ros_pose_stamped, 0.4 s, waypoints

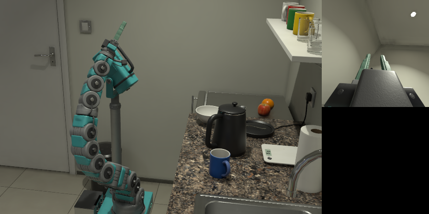R 21 51 1428, 30 61 73, 43 -77 47, 30. Camera 451 -1641 1722, -14 92 -37, 99 15 2
pose: {position: {x: 0.0207, y: 0.0511, z: 1.4283}, orientation: {x: -0.218, y: -0.294, z: -0.916, w: 0.166}}
gripper: {position: 0.0302}

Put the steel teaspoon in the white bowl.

pose: {position: {x: 0.1680, y: 0.0698, z: 1.3786}, orientation: {x: -0.422, y: -0.226, z: -0.861, w: 0.171}}
